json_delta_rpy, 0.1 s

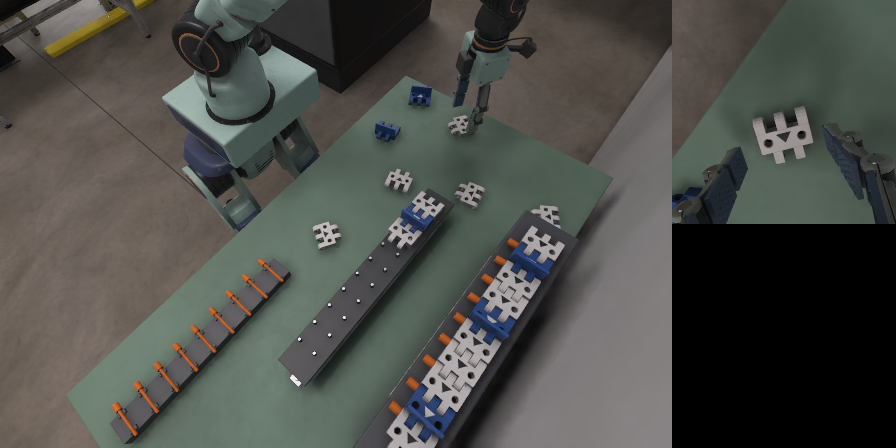R 372 380 59, 0 0 -100, 81 -59 0, 76. Base. Camera 598 -273 708, -36 30 -88, 74 66 -8

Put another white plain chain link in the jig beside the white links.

{"arm": {"position": {"x": 0.3, "y": -0.2, "z": -7.2}}}
